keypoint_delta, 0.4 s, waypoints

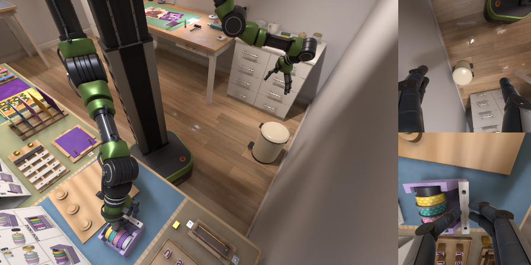R -224 693 192, 4 100 1, 42 -3 91, 11, tips 0 -14 145, 12 15 146, -12 13 147. L 448 593 867, 0 100 0, -59 0 81, 126, tips 0 75 145, 12 -74 147, -12 -74 147. Base. Camera 761, 2 76 65, 100 -3 0

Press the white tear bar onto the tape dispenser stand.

R499505499504499511495499491t500510496i500493498m500490497 L500500500500500500500500500 B500500500
